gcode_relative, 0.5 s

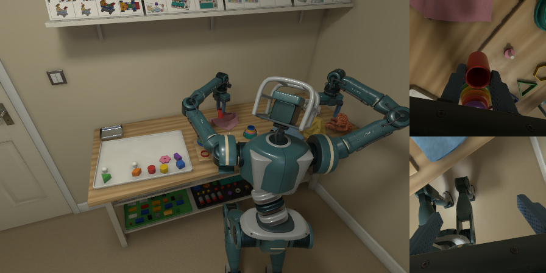R 285 -303 289, 0 0 -100, 0 -100 0, 110. L 538 209 186, 1 0 -100, -77 -63 0, 35. Base. Camera -747 299 909, 81 1 -59, 0 -100 -1

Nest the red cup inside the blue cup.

T2 G91 G1 X0.0 Y0.0 Z0.0 A0.0 B0.0 C0.0 S30.2
M100 (base) 13.8 -65.8 -0.1
